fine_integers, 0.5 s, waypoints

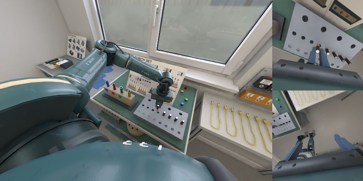R 380 -337 499, 0 0 -100, 0 -100 0, 110. L 463 153 109, -1 0 -100, 36 -93 0, 13. Base. Head 38 44. Camera 94 50 589, 57 44 -70, 61 -79 0
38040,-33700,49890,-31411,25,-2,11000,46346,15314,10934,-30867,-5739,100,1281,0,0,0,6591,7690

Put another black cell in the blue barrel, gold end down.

38041,-33637,49934,-31418,23,-7,11000,49825,32894,17809,-30878,-5750,155,880,-17,9,2,6567,7684
